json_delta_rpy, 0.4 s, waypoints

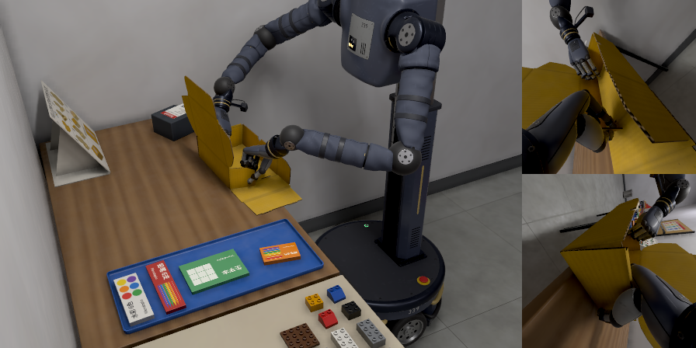R 577 -175 824, 63 5 -77, -8 100 0, 40, tips 15 19 124, 21 74 125, 4 74 125, -12 75 121, -27 77 109. L 537 63 826, 50 -3 -87, -11 99 -9, 0, tips 6 -31 121, 19 -39 121, 6 -45 63, -11 -43 56, -22 -42 51. Base. Camera 1059 1442 1733, -32 -79 -52, -91 40 -5

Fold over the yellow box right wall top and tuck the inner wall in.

{"right": {"position": {"x": 0.0, "y": 0.4, "z": 22.5}, "rotation": {"roll": -0.1, "pitch": -0.1, "yaw": -0.1}, "thumb": {"thumb_x": 0.1, "thumb_y": -0.1, "thumb_z": 0.0}, "middle": {"middle_x": 0.0, "middle_y": -0.4, "middle_z": 0.2}, "ring": {"ring_x": 0.0, "ring_y": 0.1, "ring_z": 0.0}, "little": {"little_x": 0.1, "little_y": 0.1, "little_z": 0.0}}, "left": {"position": {"x": 0.1, "y": -0.5, "z": -1.0}, "rotation": {"roll": 0.1, "pitch": -0.1, "yaw": -0.3}, "thumb": {"thumb_x": 7.7, "thumb_y": -32.1, "thumb_z": -14.4}, "index": {"index_x": 4.9, "index_y": 23.9, "index_z": -17.0}, "middle": {"middle_x": 0.0, "middle_y": 0.1, "middle_z": 0.0}, "ring": {"ring_x": -0.2, "ring_y": -0.2, "ring_z": 0.0}, "little": {"little_x": 0.3, "little_y": 0.0, "little_z": -0.1}}, "base": {"forward": 0.0, "left": -0.1, "turn_left": 0.0}}
